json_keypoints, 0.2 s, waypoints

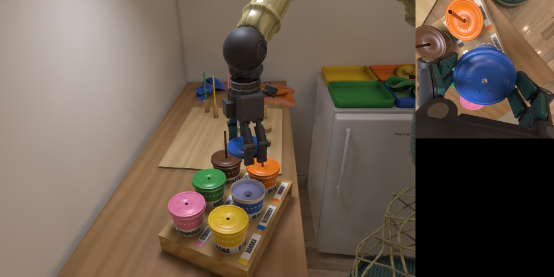R 632 235 1052, 0 -1 -100, -47 88 0, 93. Camera 555 854 1438, 23 -84 -49, -97 -22 -8
{"arm": {"points": [632.6, 235.8, 1171.8, 658.9, 185.1, 1052.0, 606.1, 285.3, 1051.6]}}

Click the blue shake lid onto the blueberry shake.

{"arm": {"points": [632.8, 239.5, 1119.9, 657.0, 193.9, 999.9, 608.1, 285.1, 1000.0]}}
